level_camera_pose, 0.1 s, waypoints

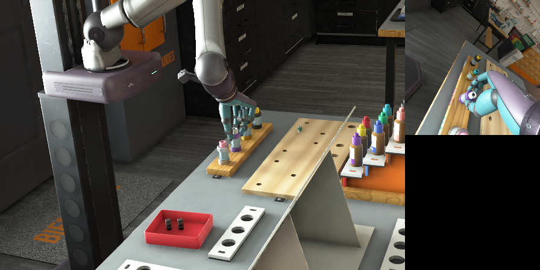R 30 666 1615, -2 100 0, 55 1 84, 21, tips 15 29 124, 24 65 125, 6 65 124, -10 43 56, -22 42 51. Base. Camera 733, -3 38 92, 100 8 0
R507667654498600500555501584021t500500500i500500500m500500500r500500500l500500500 B500500500

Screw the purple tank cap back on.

R508666654499600501585501553006t502519493i499491497m500493497l501499501
